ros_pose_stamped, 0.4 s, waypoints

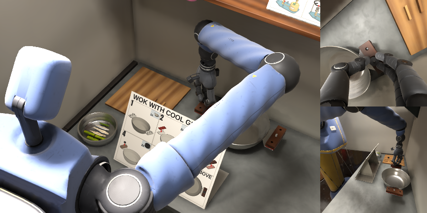R 861 -143 120, 1 0 -100, 71 71 0, 14, tips 0 -20 176, 15 14 177, -15 19 178. Base. Camera -449 -597 1549, 61 31 -73, 44 -90 -1
pose: {position: {x: 0.8609, y: -0.1433, z: 0.1195}, orientation: {x: 0.381, y: 0.924, z: 0.000, w: 0.003}}
gripper: {position: 0.0139}
thumb: {thumb_x: 0.0000, thumb_y: -0.0202, thumb_z: 0.1756}
index: {index_x: 0.0152, index_y: 0.0138, index_z: 0.1771}
middle: {middle_x: -0.0152, middle_y: 0.0186, middle_z: 0.1779}
base: {forward: 0.0000, left: 0.0000, turn_left: 0.000}

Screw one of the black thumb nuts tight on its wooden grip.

pose: {position: {x: 0.8609, y: -0.1442, z: 0.1199}, orientation: {x: 0.397, y: 0.918, z: 0.000, w: 0.002}}
gripper: {position: 0.0166}
thumb: {thumb_x: 0.0000, thumb_y: -0.0220, thumb_z: 0.1757}
index: {index_x: 0.0152, index_y: 0.0160, index_z: 0.1772}
middle: {middle_x: -0.0152, middle_y: 0.0208, middle_z: 0.1780}
base: {forward: 0.0001, left: 0.0001, turn_left: 0.000}
